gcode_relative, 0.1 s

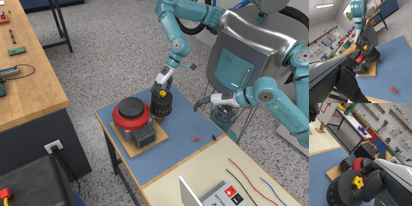R 528 -83 207, 0 -1 -100, 99 11 -1, 42, tips 15 18 124, 21 75 125, 4 75 125. L 461 161 253, 6 -8 -99, -59 80 -11, 96, tips 15 21 118, 21 -115 119, 4 -116 120. Base. Camera 965 438 846, -42 -55 -72, -82 57 4

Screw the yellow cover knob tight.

T1 G91 G1 X-0.5 Y-0.4 Z-0.4 A0.1 B0.3 C9.5 S42.1
